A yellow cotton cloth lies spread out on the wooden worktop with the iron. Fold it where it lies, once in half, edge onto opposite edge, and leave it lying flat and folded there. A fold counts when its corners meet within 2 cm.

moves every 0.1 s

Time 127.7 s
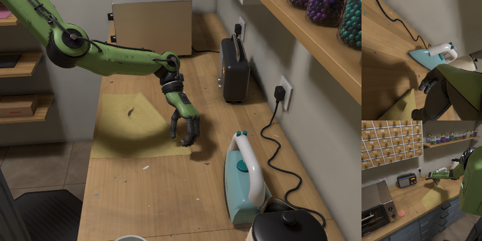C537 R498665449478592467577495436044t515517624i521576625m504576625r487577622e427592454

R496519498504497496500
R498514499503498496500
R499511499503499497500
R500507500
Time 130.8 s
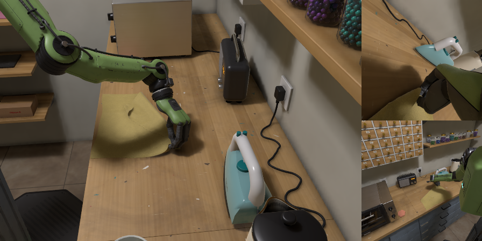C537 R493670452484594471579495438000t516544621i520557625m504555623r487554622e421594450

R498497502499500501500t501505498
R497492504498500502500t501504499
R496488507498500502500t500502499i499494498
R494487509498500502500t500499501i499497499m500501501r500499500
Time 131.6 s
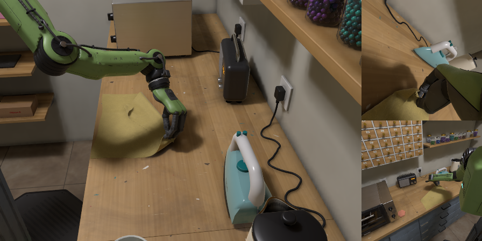C537 R490664456481593467579494439000t515541623i520555624m504556625r487552622e420594448

hold
R500500500t500501500r500499500
hold
R497497499499499501500
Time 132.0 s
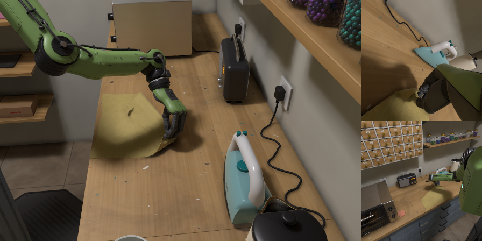C537 R490664456481593467579495439000t515541623i521555625m504556625r487552622e421594449

R493491498497495501500t500502500i500498500
R490486497495491501500
R487483497495488501500m500499500
R485483497495487501500r500499500
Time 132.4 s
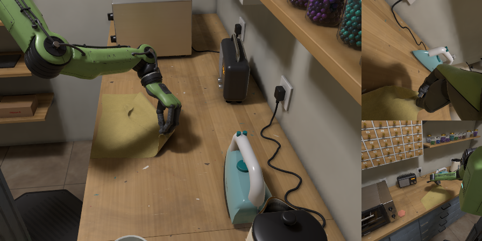C537 R486658454485590459587492451000t515541624i521555625m504555625r487551622e418592441

R486484497495486501500t500503499i500497499m500498500
R486487498495485502500r500499500
R485489499496485502500r500499500
R484491499496485502500
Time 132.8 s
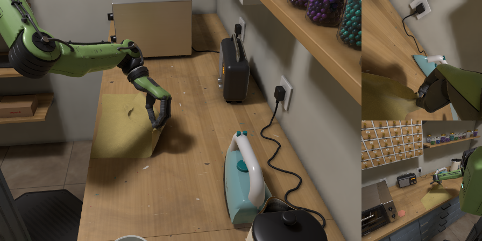C537 R479652453493587451596492472000t515541624i521555625m504554625r487550622e416585430

R482493499497486503500
R481495500497486504500
R481497501497486504500
R481499501498485505500
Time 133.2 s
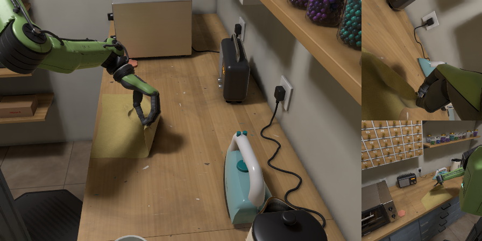C537 R472650452500584446600496494000t515541624i521555625m504554625r487550622e414578422

R480500501498485505500
R479501500499486506500
R479503499499487506500
R479505499500487507500
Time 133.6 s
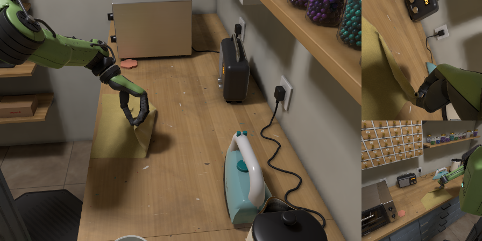C537 R463650452504583445599505515000t515541624i521555625m504554625r487550622e414569416

R478508499500487507500
R477510499501487508500
R477513498503488509500
R477516497505489509500
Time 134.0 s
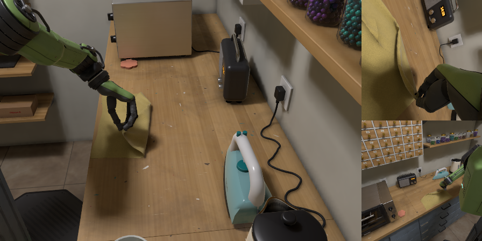C537 R454655451504585448593516534000t515541624i521555625m504554625r487550622e414562413

R479518497506491509500
R482520496507495508500
R485521496508498506500
R488520496508500505500
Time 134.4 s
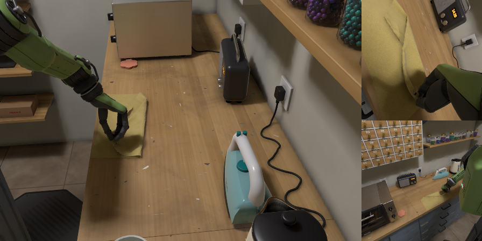C537 R447663450498591458588521542000t515541624i521555625m504554625r487550622e411561410

R491516496507501504500
R495511497505501502500
hold
hold
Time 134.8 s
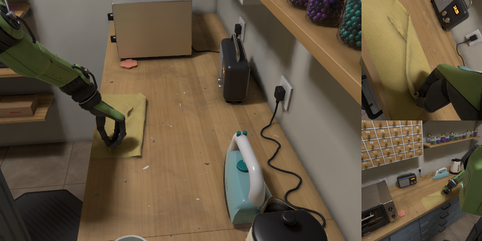C537 R445667450495593463588522543000t515541624i521555625m504554625r487550622e407563409

hold
hold
R500500500504502501500
R501500499508504502500t500495500i500504500m500507501r499507501
R502500499509505503500t500482502i500516501m500513501r499518501
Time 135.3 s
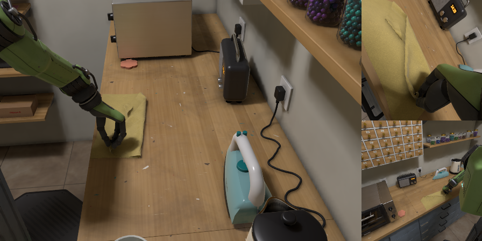C537 R445668450493595469589520541000t515541623i521555625m504555625r487551622e409560409

R502499500507504502500t500474501i500521500m500523500r499528500
R502499501505504502500t500478500i500518500r501520499
R501500501504504501500i500512499m500513499
R501500501503503501500i500506500m500505500r501505499
